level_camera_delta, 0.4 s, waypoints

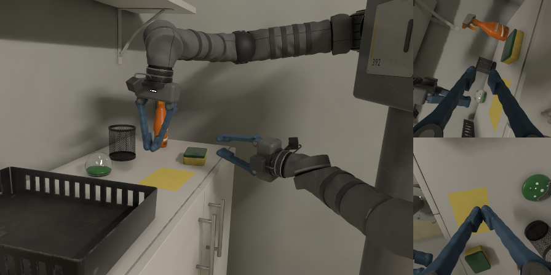R -125 216 798, -9 100 3, -95 -10 29, 0. L 56 221 851, -74 -3 67, 9 99 15, 24. Camera 1113, 1 23 97, 100 -5 0

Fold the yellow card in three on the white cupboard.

R494538500500501500500 L533554472485463494500
